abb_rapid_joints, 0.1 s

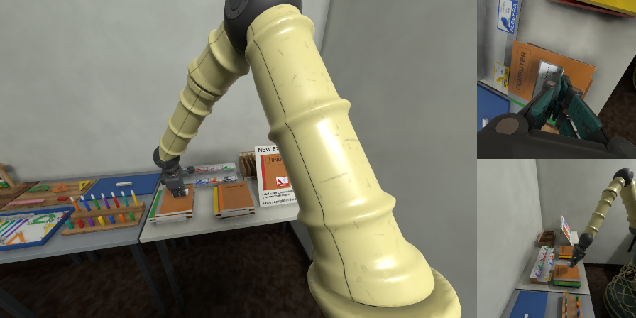R joints 144 3 19 107 -46 -31 158, 775 -102 119, 29 -9 -95, -91 29 -31, 0. Torso joints 490. Base. Head -29 28. Camera 130 -45 606, 77 -43 -47, -48 -88 0
MoveAbsJ [144.1,3.0,18.8,106.9,-46.2,-31.3,158.2], vmax, fine, tool0;
g_MoveTo 0.3;
Set_torso [489.6];
Set_base [0.0,0.0,0.0];
Set_head [-28.9,28.1];

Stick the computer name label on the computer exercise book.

MoveAbsJ [144.3,1.9,18.0,107.4,-45.8,-29.8,158.4], vmax, fine, tool0;
g_MoveTo 0.0;
